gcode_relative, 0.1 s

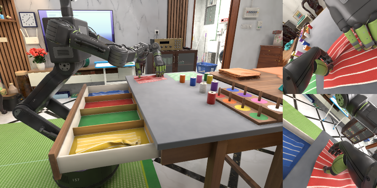R 439 86 776, 0 0 -100, -15 99 0, 54, tips 15 13 124, 21 81 125, 4 81 126, -12 81 122, -28 83 109. L 585 127 762, -1 1 -100, -14 99 1, 0, tips 16 -42 122, 21 -57 124, 4 -57 124, -13 -54 122, -28 -56 109. Base. Camera 413 -1085 1041, 3 94 -33, 100 -5 -2

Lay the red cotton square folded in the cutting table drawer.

T1 G91 G1 X3.0 Y1.1 Z-2.3 A0.4 B0.0 C0.0 S47.3
T1 M100 (thumb) 0.0 -1.6 0.0
T1 M100 (middle) 0.0 -1.0 0.0
T1 M100 (ring) 0.0 -1.7 0.0
T1 M100 (little) 0.0 -1.4 0.0
T2 G91 G1 X0.0 Y0.0 Z0.0 A0.0 B0.0 C0.0 S0.0
